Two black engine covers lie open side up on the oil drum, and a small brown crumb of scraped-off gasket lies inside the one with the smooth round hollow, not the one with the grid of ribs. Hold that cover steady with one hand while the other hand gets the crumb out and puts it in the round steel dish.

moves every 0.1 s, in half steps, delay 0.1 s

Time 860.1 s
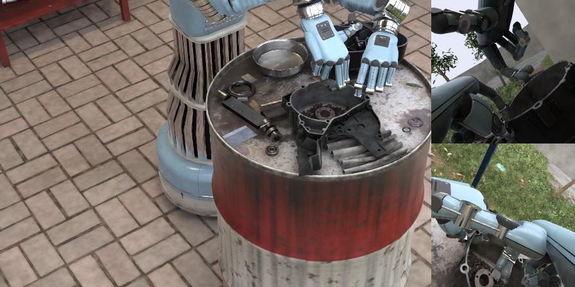C541 R550753593484595528547532418048t622532545i519601628m506592625r491558563l480558556e482728650 L572767592483595474526529592000t519423626i524406625m507431582r491437572l479439563e568754705

Rt501502496
Rt500499498
hold
hold
hold
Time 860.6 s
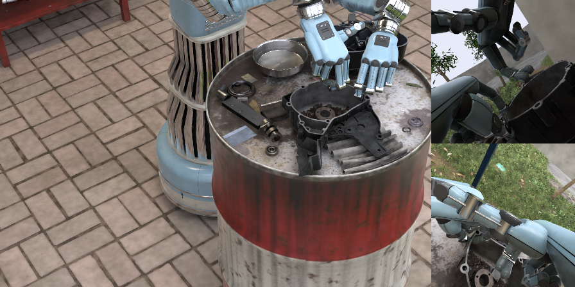C541 R550753593484595528547532418045t624534539i518600628m505592625r491558563l479558556e482728650 L572767592483595474526529592000t519423626i524406625m507431582r491437572l479439563e568754705

hold
Rm500502501l501500500
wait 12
Rm501502500l501500501
hold
hold
Rm501505502
hold
hold
hold
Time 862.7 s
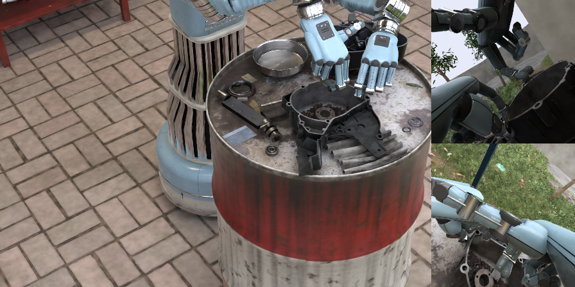C541 R550753593484595528547532418047t623534539i518599628m505596627r491558563l479558556e482728650 L572767592483595474526529592000t519423626i524406625m507431582r491437572l479439563e568754705

hold
hold
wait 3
R500500500497492497500
R500504500496484493500
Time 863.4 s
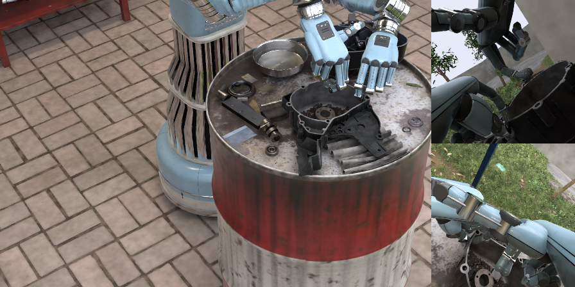C541 R551753593484595528548532418047t623534539i519597627m506598627r491558563l479558556e481729649 L572767592483595474526529592000t519423626i524406625m507431582r491437572l479439563e568754705

R497506500495482491500
R497504500495482491500
R497504500495480491500
R499504499495480491500
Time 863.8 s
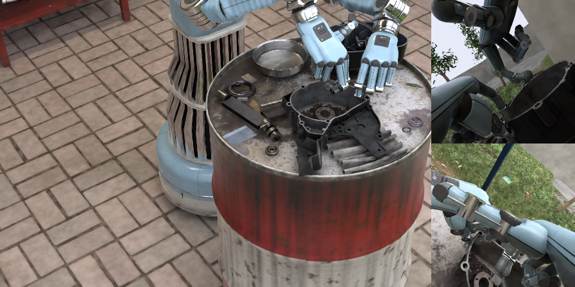C541 R550755593487597522561525425047t623534539i519597627m506598627r491558563l479558556e474734646 L572767592483595474526529592000t519423626i524406625m507431582r491437572l479439563e568754705

R499506499496480490500
R499506501496480490500
R497504500493480490500
R499504499493480490500
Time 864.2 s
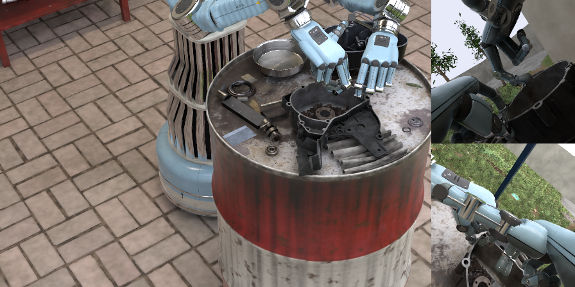C541 R550756592491598515575516436047t623534539i519597627m506598627r491558563l479558556e469739643 L572767592483595474526529592000t519423626i524406625m507431582r491437572l479439563e568754705

R499506499495482491500
R497506500495482491500
R497508500496480490500
R499512499498480489500
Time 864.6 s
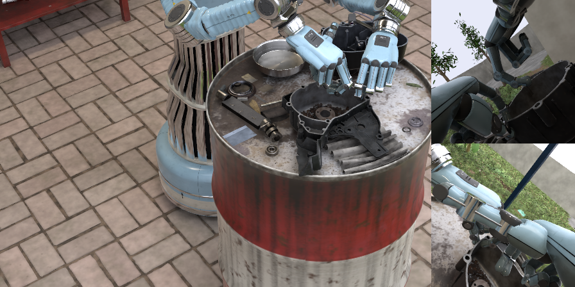C541 R550758592496599510585508447047t623534539i519597627m506598627r491558563l479558556e464743642 L571767592483595474526529592000t519423626i524406625m507431582r491437572l479439563e568754705

R499514499498482489500
R499516499496482487500
R497518497496482487500
R497518497498482489500
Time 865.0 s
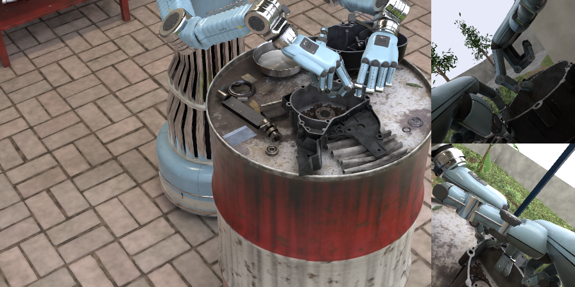C541 R550761591503600508591500458047t623534539i519597627m506598627r491558563l479558556e461749642 L572767592483595474526529592000t519423626i524406625m507431582r491437572l479439563e568754705

R499518499498482489500
R500522500496482487500e487522501
R500528500497484484500
R499534501498484486500
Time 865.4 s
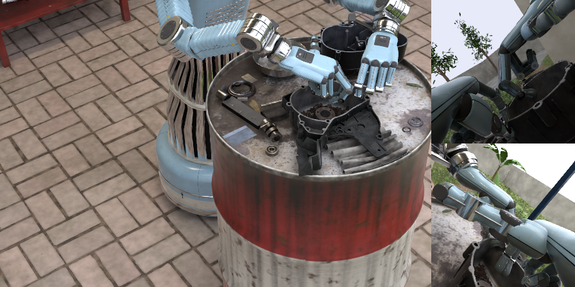C541 R551765590512599507595490471047t623534539i519597627m506598627r491558563l479558556e458754642 L572767592483595474526529592000t519423626i524406625m507431582r491437572l479439563e568754705

R503538503498484486500
R510536505498484486500
R515534505500484492500
R517528504502486496500
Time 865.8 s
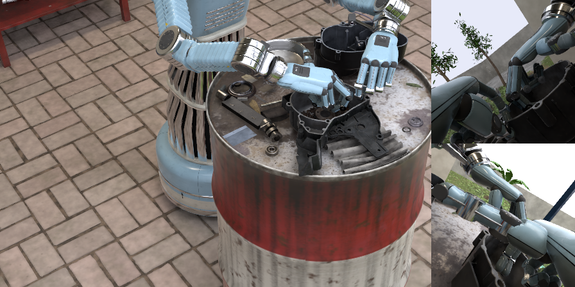C541 R552773591521597507597480483047t623534539i519597627m506598627r491558563l479558556e460760643 L571767592483595474526529592000t519423626i524406625m507431582r491437572l479439563e568754705

R514522504501488501500
R508516506501490504500
R505510506501492504500
R503506503501494504500
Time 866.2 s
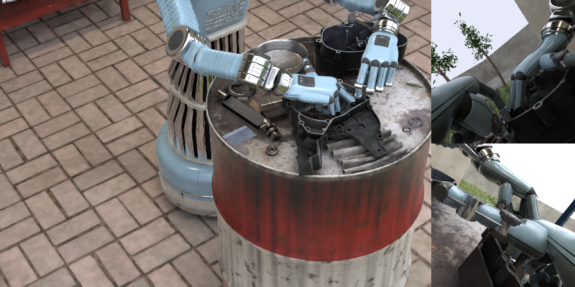C541 R555778592520597511598481492047t623534539i519597627m506598627r491558563l479558556e466758644 L572767592483595474526529592000t519423626i524406625m507431582r491437572l479439563e568754705

hold
R499500501
hold
hold
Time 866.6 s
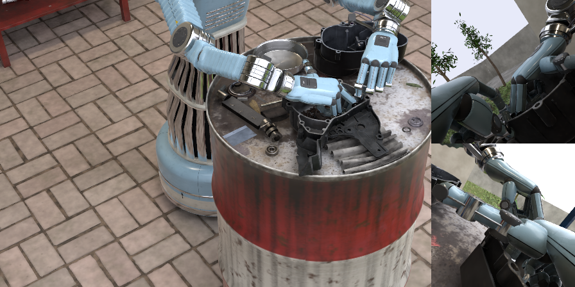C541 R555779592518598511598482494047t623534539i519597627m506598627r491558563l479558556e467758644 L572767592483595474526529592000t519423626i524406625m507431582r491437572l479439563e568754705

hold
R501500499501498501500
R501502499503494503500
R501502501503494503500
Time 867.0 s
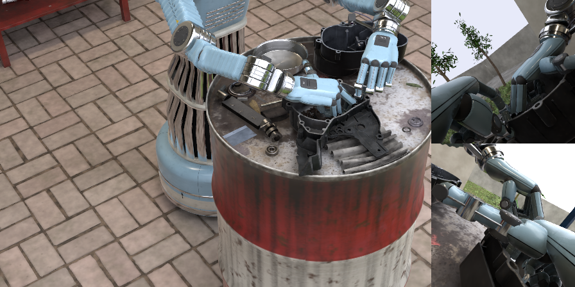C541 R555779592517598513598483495047t623534539i519597627m506598627r491558563l479558556e470755644 L572767592483595474526529592000t519423626i524406625m507431582r491437572l479439563e568754705

R500502503501496501500
R499502501
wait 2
R497500500
hold
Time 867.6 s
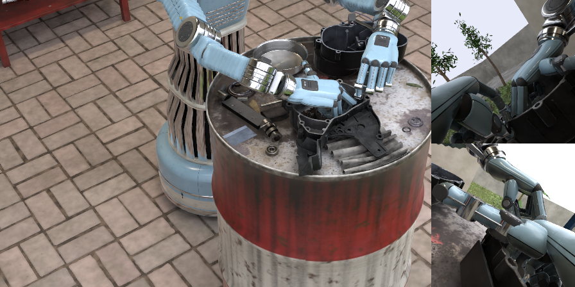C541 R555780592516598514599484497047t623534539i519597627m506598627r491558563l479558556e471754644 L572767592483595474526529592000t519423626i524406625m507431582r491437572l479439563e568754705

hold
R499500501
R499500501500498503500
hold
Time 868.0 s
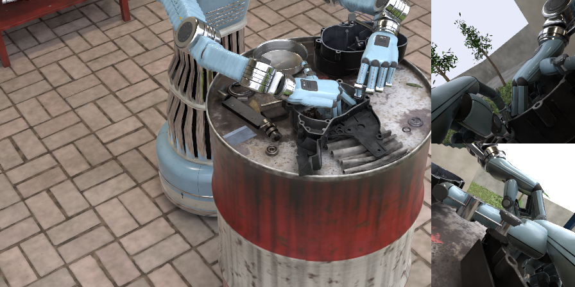C541 R554780592515598514599485498047t623534539i519597627m506598627r491558563l479558556e472753645 L571767592483595474526529592000t519423626i524406625m507431582r491437572l479439563e568754705

R501500501500500500500
hold
hold
R500500500500500503500
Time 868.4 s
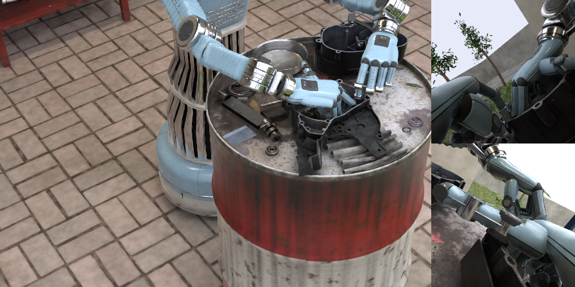C541 R554780592515598514599485498047t623534539i519597627m506598627r491558563l479558556e472753645 L572767592483595474526529592000t519423626i524406625m507431582r491437572l479439563e568754705

hold
R500500503500500506500
R499500501501498507500
R500500500500498508500
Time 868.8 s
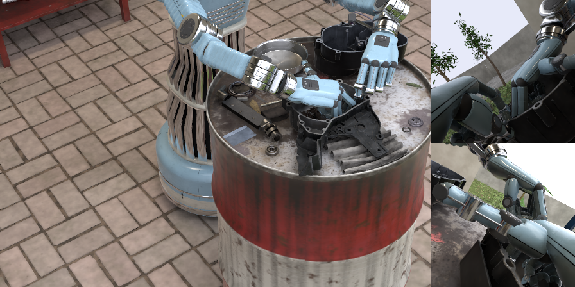C541 R554780592512598514599488498047t623534539i519597627m506598627r491558563l479558556e474750645 L571767592483595474526529592000t519423626i524406625m507431582r491437572l479439563e568754705

R501500501500500508500
R500500500500500506500
hold
hold
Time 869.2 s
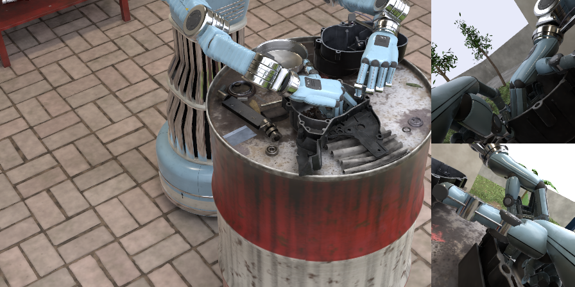C541 R554780592508599514600492499047t623534539i519597627m506598627r491558563l479558556e478746646 L572767592483595474526529592000t519423626i524406625m507431582r491437572l479439563e568754705

hold
R500500500503500503500e522474512
R500500503504502504500e542450516
R500500506504502507500e521470511
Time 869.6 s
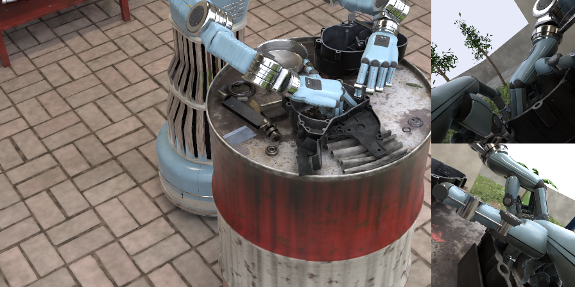C541 R554780592506599516600494498047t623534539i519597627m506599627r491558563l479558556e482741648 L572767592483595474526529592000t519423626i524406625m507431582r491437572l479439563e568754705

R498500504500502508500e497506497
hold
hold
hold
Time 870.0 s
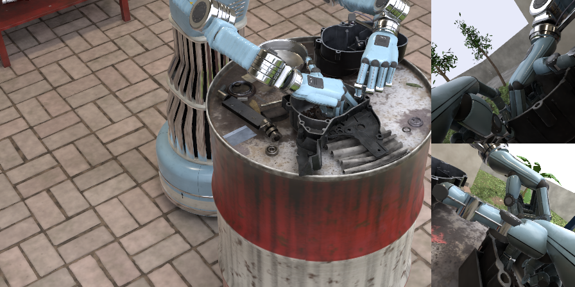C541 R554780593503599516600497497047t623534539i519597627m506599627r491558563l479558556e482741648 L572767592483595474526529592000t519423626i524406625m507431582r491437572l479439563e568754705

R497502497499502499500e482524492
R497502497497502497500e465546488
R497500500e472536493
R497500500499500499500e488516495
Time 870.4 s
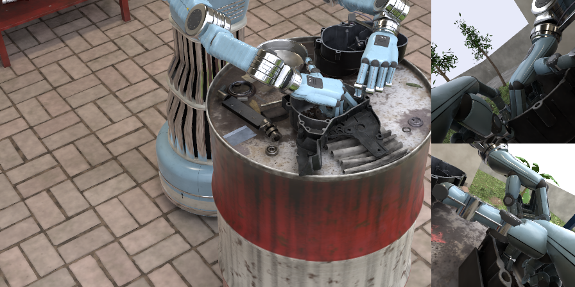C541 R554780592504599514600496496047t623534539i519597627m506599627r491558563l479558556e477747646 L572767592483595474526529592000t519423626i524406625m507431582r491437572l479439563e568754705

Re496504498
hold
hold
R500500500500502500500
R501500501
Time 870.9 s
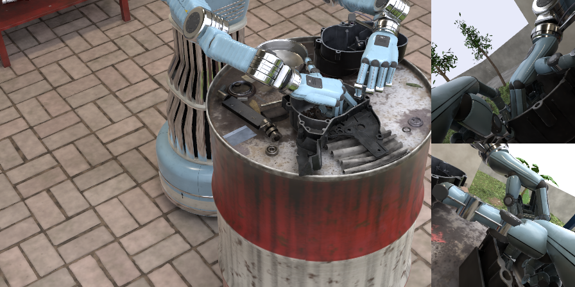C541 R554780592505599514600496496048t623534539i518597627m506599628r491558563l479558556e476748646 L572767592483595474526529592000t519423626i524406625m507431582r491437572l479439563e568754705

R501500501499502501500
R503498500497502500500
R503496500497502497500
R500492500496504493500
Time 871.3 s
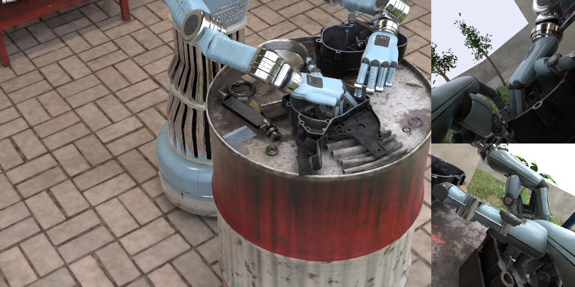C541 R554780592505599513600496495047t623534539i519597627m506599627r491558563l479558556e475750645 L572767592483595474526529592000t519423626i524406625m507431582r491437572l479439563e568754705

R496484498496510487500
R493478495497514484500
R492472494496520490500
R490468492497528500500
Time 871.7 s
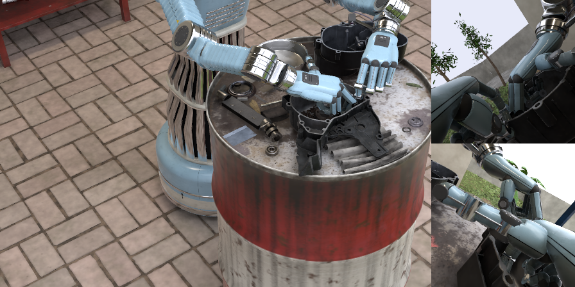C541 R554775591514599509598487484047t623534539i519597627m506599628r491558563l479558556e465759644 L572767592483595474526529592000t519423626i524406625m507431582r491437572l479439563e568754705

R493470493500530506500
R496478493500530508500
R499482493501530510500
R500484494502528511500
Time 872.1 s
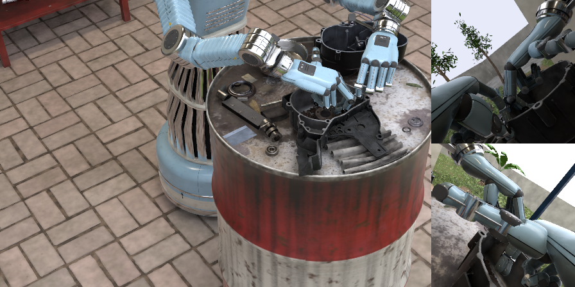C541 R553771589511599505593492464047t623534539i519597627m506599628r491558563l479558556e461758643 L572767592483595474526529592000t519423626i524406625m507431582r491437572l479439563e568754705

R502484493502528514500
R502482493503528516500
R502482493506526516500
R500482492508526515500
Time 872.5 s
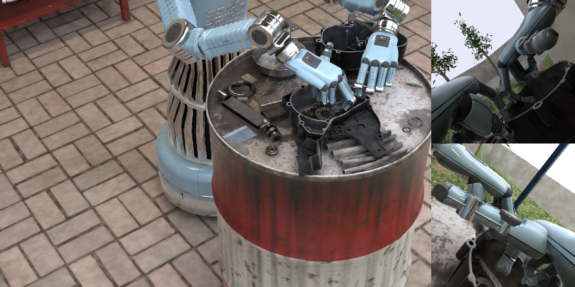C541 R553767587501600507583503445047t623534539i519597627m506599628r491558563l479558556e466751643 L572767592483595474526529592000t519423626i524406625m507431582r491437572l479439563e568754705

R502480493508526515500
R502480493506526516500
R500480494508524515500
R502482496508520512500
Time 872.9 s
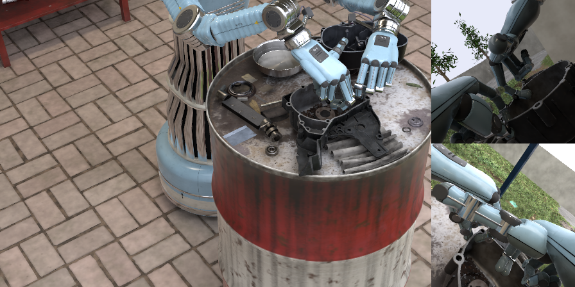C541 R552763586492599514570516430047t623534539i519597627m506599628r491558563l479558556e474742645 L572767592483595474526529592000t519423626i524406625m507431582r491437572l479439563e568754705

R502484496505516509500
R501488499504512507500
R500492500501506504500
hold
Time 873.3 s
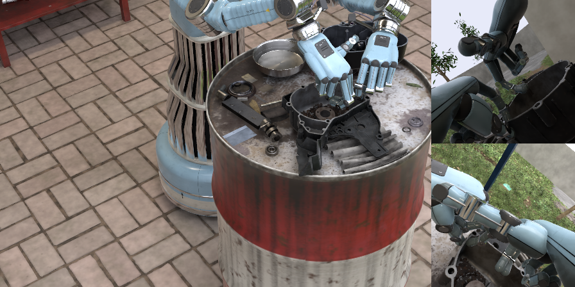C541 R552760586488597520561523424047t623534539i519597627m506599628r491558563l479558556e480736648 L572767592483595474526529592000t519423626i524406625m507431582r491437572l479439563e568754705

hold
R500498500500500500500
hold
hold
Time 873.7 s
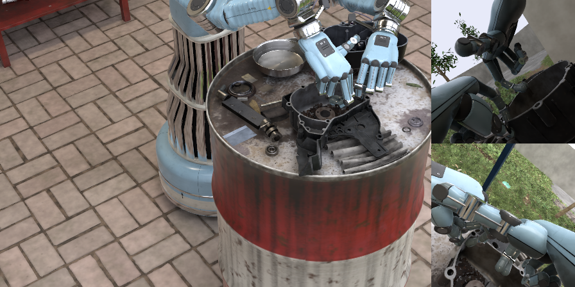C541 R552760585488597520560523424047t623534539i519597627m506599628r491558563l479558556e481735648 L572767592483595474526529592000t519423626i524406625m507431582r491437572l479439563e568754705

hold
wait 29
Rt496497517i499497500m500479481r500505509l501503507
Rt480493548m501470454
Rt454494569
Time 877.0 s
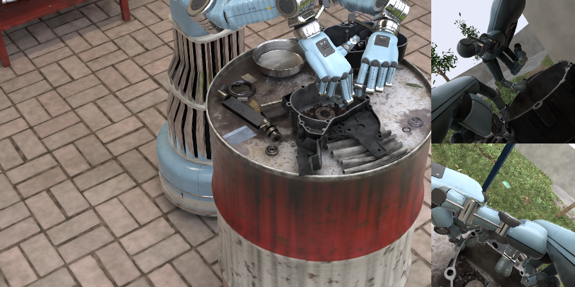C541 R552760585488597520560523424039t619531558i519592627m506581609r491562570l480560561e481735648 L572767592483595474526529592000t519423626i524406625m507431582r491437572l479439563e568754705

Rt426500567
Rt411510543
hold
hold
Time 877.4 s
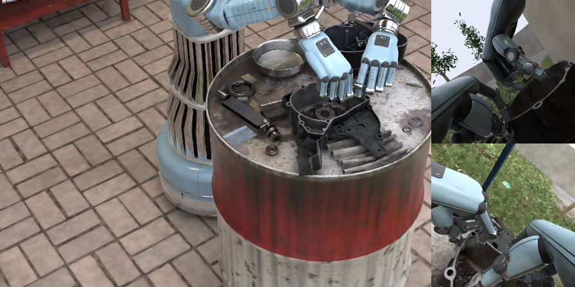C541 R552760585488597520560523424030t526535629i518593627m507569582r491563572l480561563e481736648 L572767592483595474526529592000t519423626i524406625m507431582r491437572l479439563e568754705

hold
hold
hold
Rt499498500i500498500m500500499r500500499l500500499
Rt500504501i502491497m500499496r499500497l500500497
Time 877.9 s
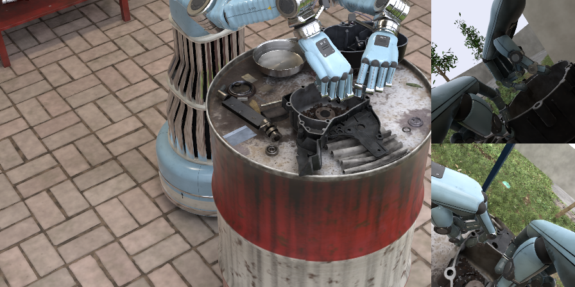C541 R552760585488597520560523424028t516537627i518593627m507569582r491563572l480561563e481735648 L572767592483595474526529592000t519423626i524406625m507431582r491437572l479439563e568754705

Rt500501500i500501501m500500499r499500500l501500500
Ri499503501m500500501
Rt500499499l501500501
hold
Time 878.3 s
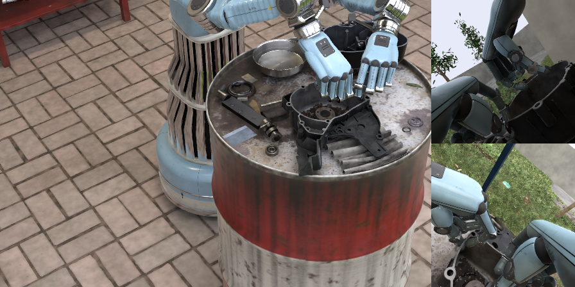C541 R552760585488597520560523424027t516537627i518593628m507569581r490563572l479561563e481735648 L572767592483595474526529592000t519423626i524406625m507431582r491437572l479439563e568754705

Rt500504500
hold
Rt500505501
Rt500505500
Rt500505500
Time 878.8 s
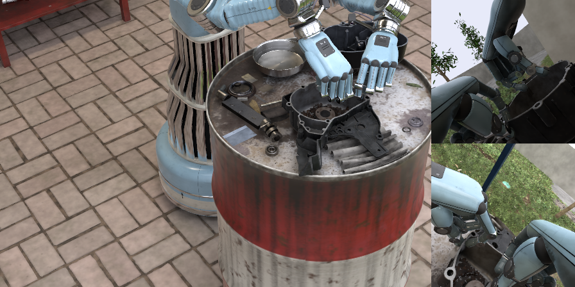C541 R552760585488597520560523424023t517541628i518593628m507569581r490563572l479561563e481735648 L572767592483595474526529592000t519423626i524406625m507431582r491437572l479439563e568754705

Rt499505500
Rt499505500
Rt499505500
Rt500505500
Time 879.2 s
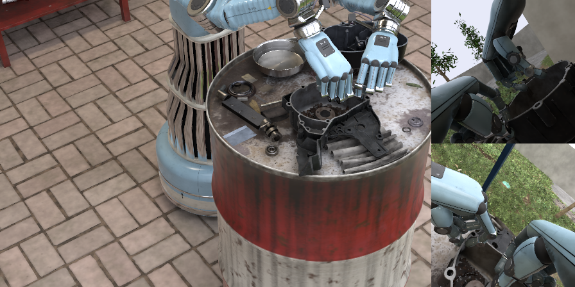C541 R552760585488597520560523424018t516547628i518593628m507569582r490563572l479561563e481735648 L572767592483595474526529592000t519423626i524406625m507431582r491437572l479439563e568754705

Rt500505500
Rt499505500
Rt499505500
Rt499505500
